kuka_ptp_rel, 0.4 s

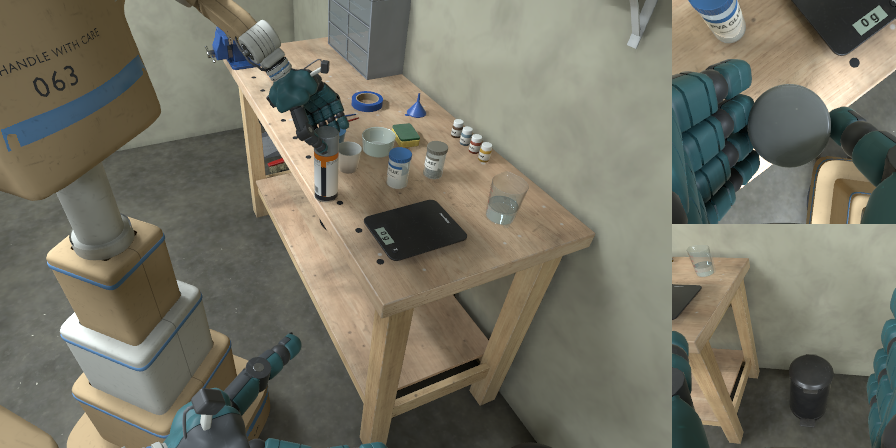R joints 16 35 74 108 -58 14, 639 -271 267, 60 77 -22, 78 -62 -4, 156, tips 0 -96 181, 43 92 184, 14 92 184, -14 92 184, -43 92 184. L joints -33 63 134 -153 55 -43, 350 440 189, 57 9 -82, 15 -99 0, 57, tips 0 48 180, 43 -35 184, 14 -35 184, -14 -35 184, -43 -35 184. Torso joints 742. Camera 754 -537 823, -26 70 -66, 93 37 2

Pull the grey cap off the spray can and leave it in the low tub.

R: PTP_REL {A1 2.45, A2 -7.20, A3 -2.31, A4 -4.15, A5 -3.66, A6 -3.25}
R: GRIP(131.3)
R: SET_thumb({thumb_x 0.0, thumb_y 13.9, thumb_z -0.2})
R: SET_index({index_x 0.0, index_y -15.9, index_z 0.3})
R: SET_middle({middle_x 0.0, middle_y -15.9, middle_z 0.3})
R: SET_ring({ring_x 0.0, ring_y -15.9, ring_z 0.3})
R: SET_little({little_x 0.0, little_y -15.9, little_z 0.3})
L: PTP_REL {A1 5.42, A2 1.75, A3 1.45, A4 4.78, A5 3.88, A6 -1.23}
L: GRIP(43.0)
